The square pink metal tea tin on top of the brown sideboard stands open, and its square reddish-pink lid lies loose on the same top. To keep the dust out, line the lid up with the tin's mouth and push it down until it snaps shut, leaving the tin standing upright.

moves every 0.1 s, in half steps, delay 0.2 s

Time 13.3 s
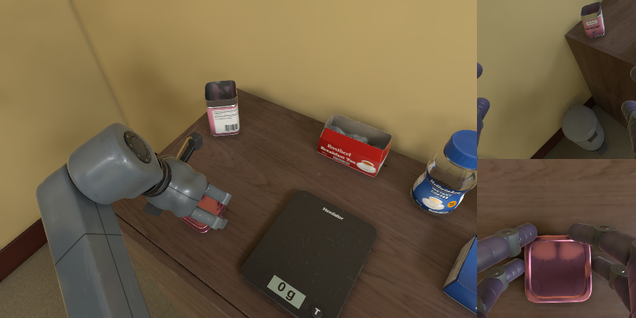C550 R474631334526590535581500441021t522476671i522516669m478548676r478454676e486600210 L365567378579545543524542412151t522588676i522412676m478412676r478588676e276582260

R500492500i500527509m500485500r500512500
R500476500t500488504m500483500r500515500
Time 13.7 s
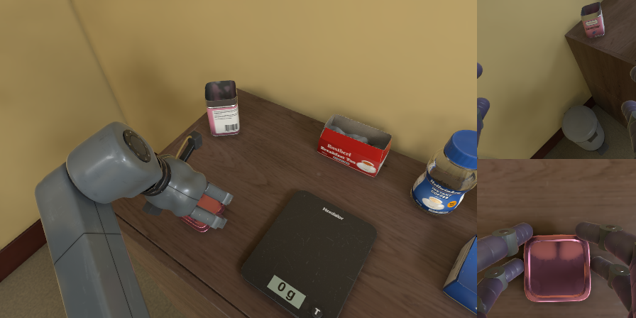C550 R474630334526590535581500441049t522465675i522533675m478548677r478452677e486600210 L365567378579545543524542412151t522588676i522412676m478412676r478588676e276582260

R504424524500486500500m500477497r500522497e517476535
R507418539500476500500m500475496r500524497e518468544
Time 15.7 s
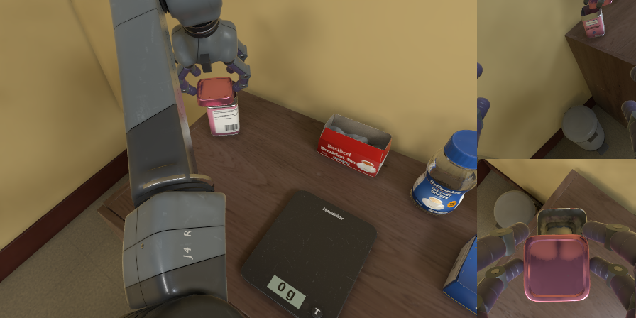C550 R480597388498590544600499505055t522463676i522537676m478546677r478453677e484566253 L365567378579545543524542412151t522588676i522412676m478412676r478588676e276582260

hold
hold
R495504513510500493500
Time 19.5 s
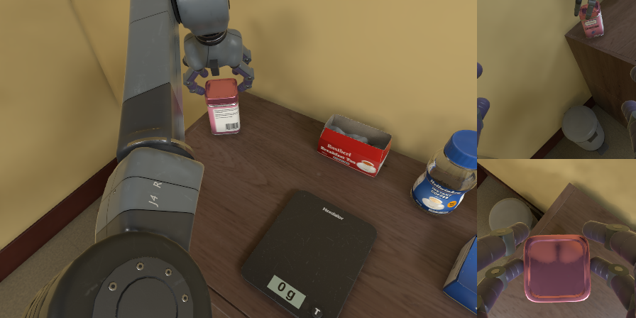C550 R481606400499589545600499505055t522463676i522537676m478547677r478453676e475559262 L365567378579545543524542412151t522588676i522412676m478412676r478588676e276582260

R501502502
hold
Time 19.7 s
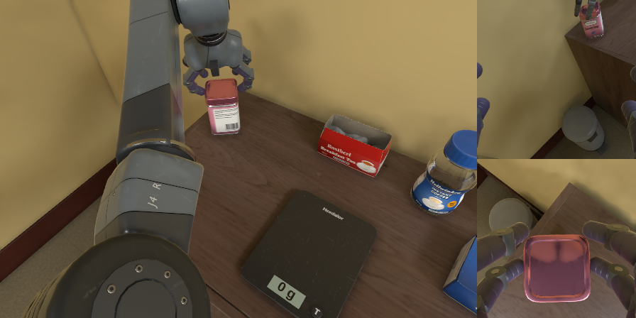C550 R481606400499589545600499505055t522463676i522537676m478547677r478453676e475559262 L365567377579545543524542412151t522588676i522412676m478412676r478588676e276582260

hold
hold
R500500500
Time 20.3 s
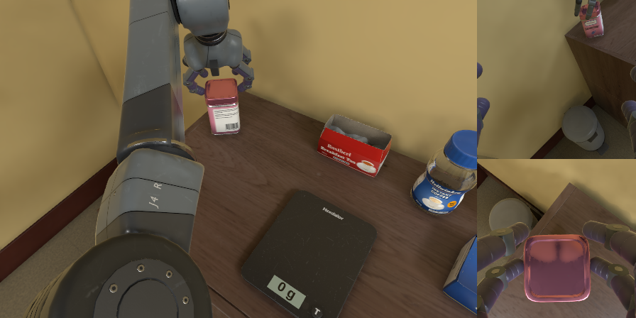C550 R481606400499589545600499505055t522463676i522537676m478547677r478453677e475559262 L365567378579545543524542412151t522588676i522412676m478412676r478588676e276582260

hold
Rt500490500i500511500m500459488r500541488
Rt500481500i500519500m500467491r500533492
Rt500475500i500526500m500477496r500524496
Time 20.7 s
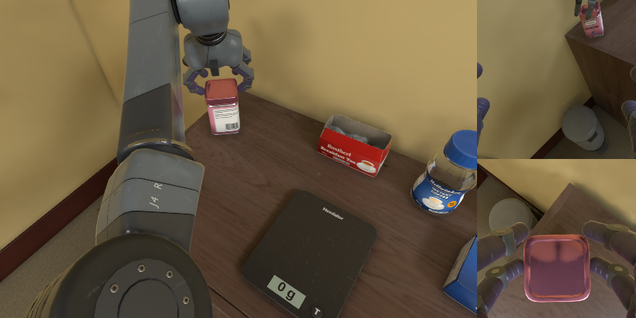C550 R481606400499589545600499505055t522463676i522537676m478547677r478453677e475559262 L365567378579545543524542412151t522588676i522412676m478412676r478588676e276582260

Rt500476500i500525500m500486499r500514499
Rm500490500r500510500
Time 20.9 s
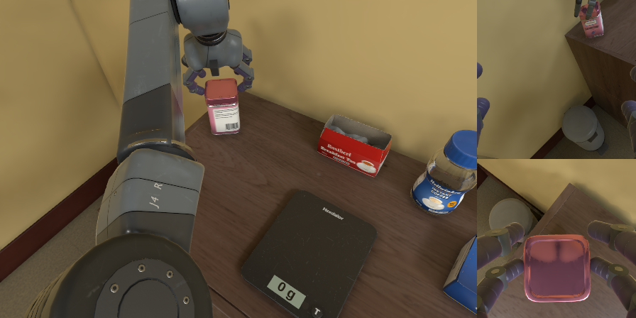C550 R481606400499589545600499505073t522453676i522546676m478547677r478453676e475560262 L365567378579545543524542412151t522588676i522412676m478412676r478588676e276582260

Rm500494501r500505501
Rm500499501r500501501
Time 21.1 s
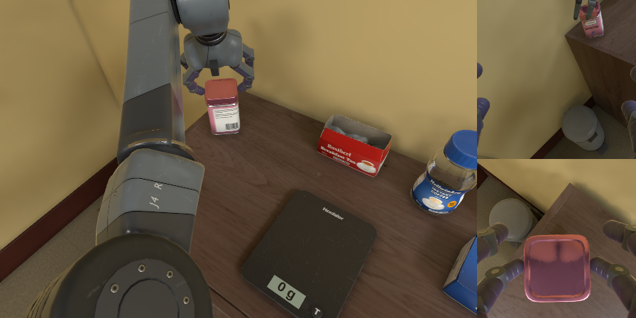C550 R481606400499589545600499505106t522437676i522562676m478548677r478453677e475560262 L365567378579545543524542412151t522588676i522412676m478412676r478588676e276582260

Rm500503501r500497501
Rm500507501r500493501
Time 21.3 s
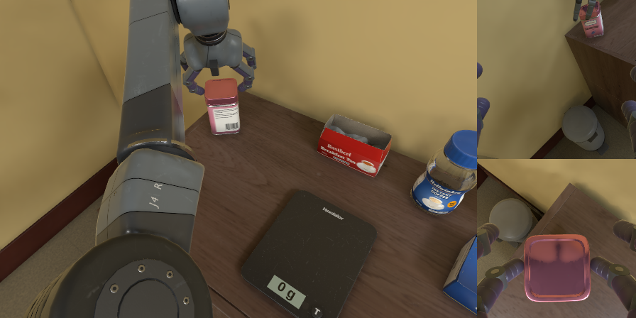C550 R481606400499589545600499505121t522430676i522570676m478548677r478452677e475559262 L365567378579545543524542412151t522588676i522412676m478412676r478588676e276582260

Rm500511500r500489500
Rm500516499r500485499
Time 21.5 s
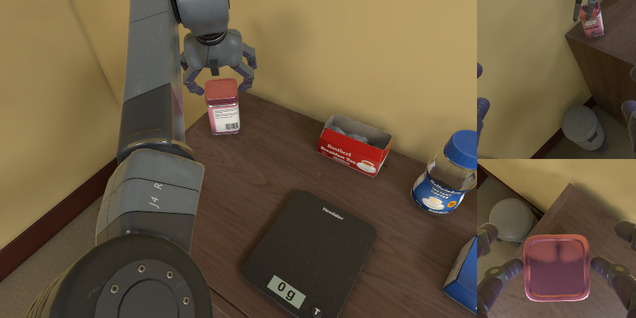C550 R481606400499589545600499505121t522430676i522570676m478550678r478450678e475559262 L365567378579545543524542412151t522588676i522412676m478412676r478588676e276582260

Rm500515498r500485498
Rm500511498r500489498
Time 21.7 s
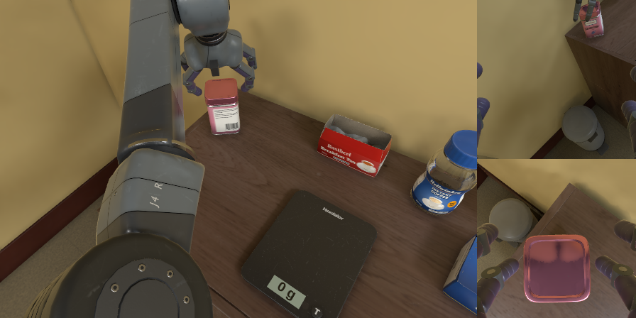C550 R481606400499589545600499505121t522430676i522570676m478557678r478443678e475559262 L365567378579545543524542412151t522588676i522412676m478412676r478588676e276582260

hold
Rr500497499
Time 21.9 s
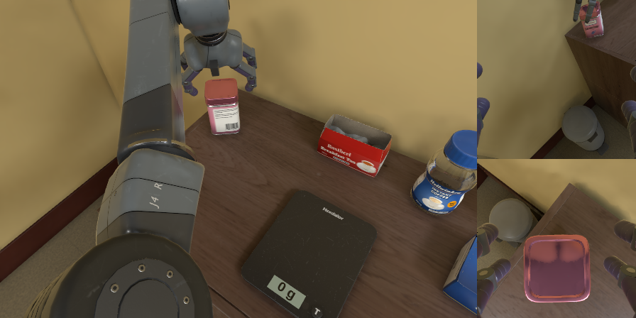C550 R481606400499589545600499505121t522430676i522570676m478567677r478434677e475560262 L365567378579545543524542412151t522588676i522412676m478412676r478588676e276582260

hold
R502492499
R502478499
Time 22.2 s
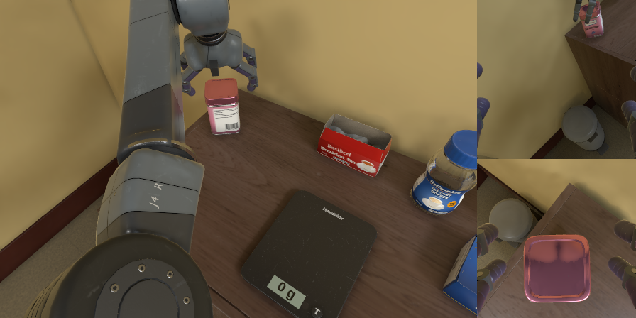C550 R481606400499589545600499505121t522430676i522570676m478570676r478430676e475560262 L365567378579545543524542412151t522588676i522412676m478412676r478588676e276582260

R502458496
R503440486
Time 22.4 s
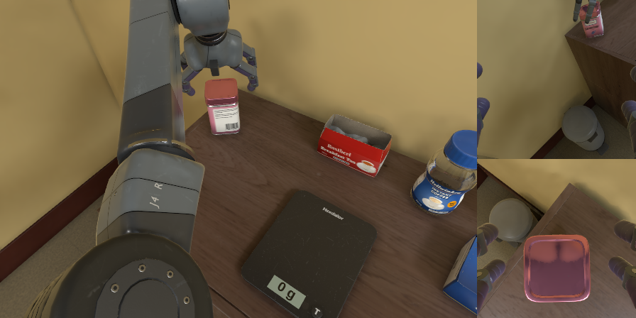C550 R481606400499589545600499505121t522430676i522570676m478570676r478429676e475559261 L365567378579545543524542412151t522588676i522412676m478412676r478588676e276582260

R502430472
R502428460
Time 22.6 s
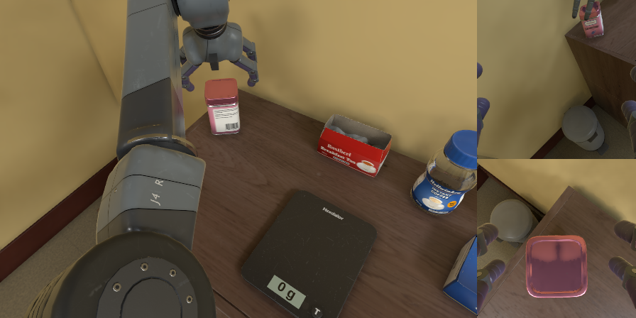C550 R482602400499589546600499505121t522430676i522570676m478570676r478429676e476558262 L365567378579545543524542412151t522588676i522412676m478412676r478588676e276582260

R506436452
R506448452e538508474
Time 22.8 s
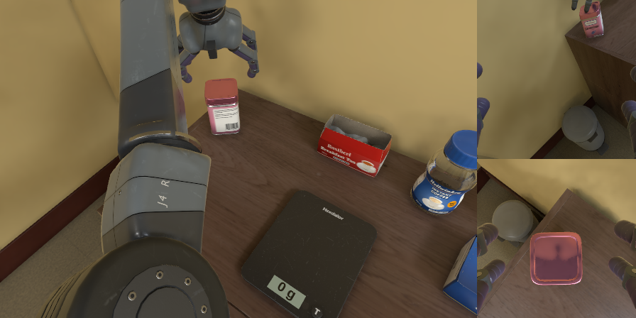C550 R482596398499589546600499505121t522430676i522570676m478570676r478429676e479559260 L365567378579545543524542412151t522588676i522412676m478412676r478588676e276582260

R504460456
R502468464
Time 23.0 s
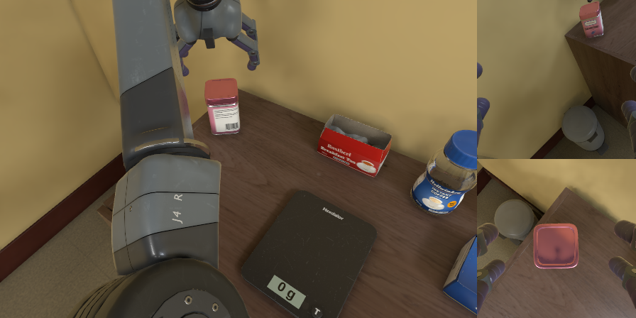C550 R482586392499589546600499505121t522430676i522570676m478570676r478429676e483560257 L365567378579545543524542412151t522588676i522412676m478412676r478588676e276582260

R500478476
R499490488
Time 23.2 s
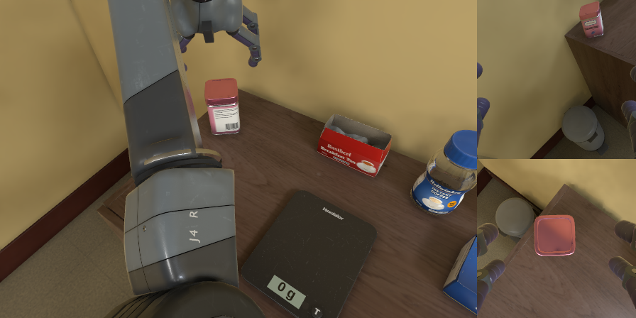C550 R483582387499589546600499505122t522430676i522570676m478570676r478429676e487561254 L365567378579545543524542412151t522588676i522412676m478412676r478588676e276582260

hold
hold
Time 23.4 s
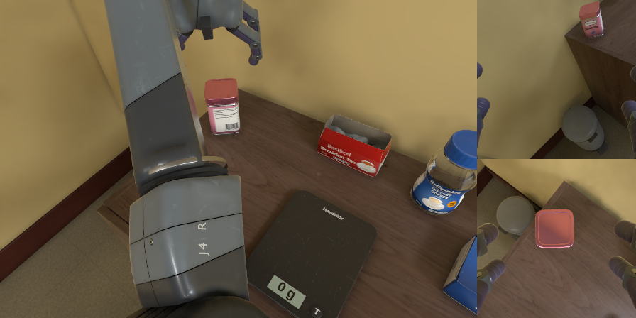C550 R483579384499589546600499505122t522430676i522570676m478570676r478429676e488562253 L365567378579545543524542412151t522588676i522412676m478412676r478588676e276582260

hold
hold
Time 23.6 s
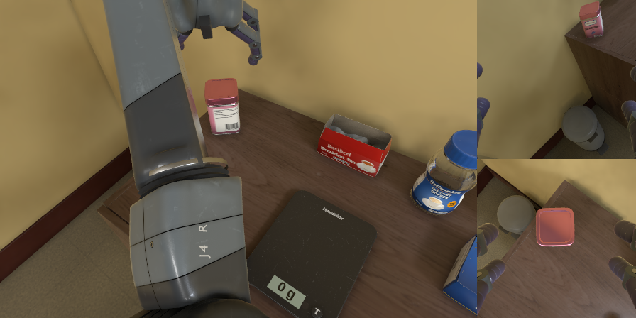C550 R483579384499589546600499505122t522430676i522570676m478570676r478429676e488562252 L365567378579545543524542412151t522588676i522412676m478412676r478588676e276582260

hold
hold
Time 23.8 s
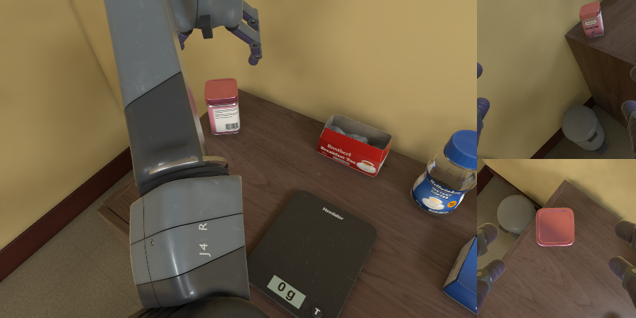C550 R483579384499589545600499505122t522430676i522570676m478570676r478429676e488562253 L365567378579545543524542412151t522588676i522412676m478412676r478588676e276582260

hold
hold
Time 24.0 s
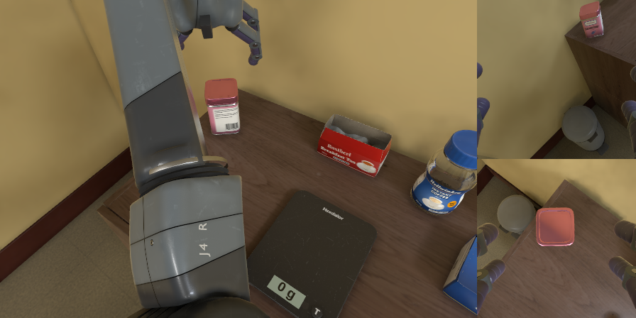C550 R483579384499589545600499505122t522430676i522570676m478570676r478429676e488562253 L365567378579545543524542412151t522588676i522412676m478412676r478588676e276582260

hold
hold
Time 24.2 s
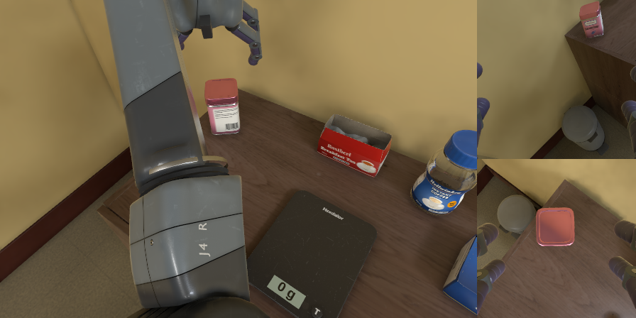C550 R483579384499589545600499505122t522430676i522570676m478570676r478429676e488562253 L365567378579545543524542412151t522588676i522412676m478412676r478588676e276582260

hold
hold
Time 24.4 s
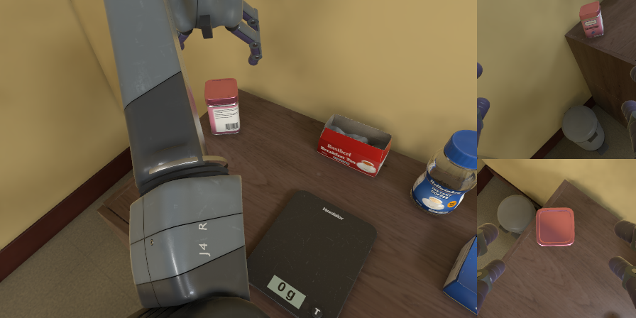C550 R483579384499589545600499505122t522430676i522570676m478570676r478429676e488562253 L365567378579545543524542412151t522588676i522412676m478412676r478588676e276582260

done
